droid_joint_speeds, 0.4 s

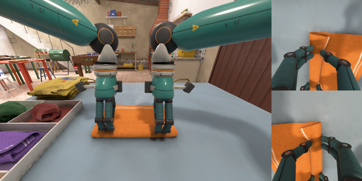R joints 84 39 -80 91 -88 83 68, 426 -70 36, -17 0 -99, -99 0 17, 23, tips 0 -21 146, 12 19 147, -12 19 147. L joints 95 40 -96 90 -77 71 64, 434 81 35, -17 1 -99, 99 -1 -17, 16, tips 0 17 145, 12 -16 147, -12 -16 147. Torso joints 481. Base. Head 0 24. Camera 201 0 251, 91 0 -41, 0 -100 0

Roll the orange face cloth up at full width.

[0.00, 0.12, -0.11, 0.50, -0.53, -0.21, 0.47, 0.69, 0.000, -0.015, 0.000, 0.000, 0.014, 0.000, 0.000, 0.014, 0.000, 0.13, 0.10, -0.19, 0.51, -0.57, -0.33, 0.61, 0.74, 0.000, 0.017, 0.000, 0.000, -0.017, 0.000, 0.000, -0.017, 0.000, -0.001, 0.000, 0.000, 0.000, 0.00, 0.00]
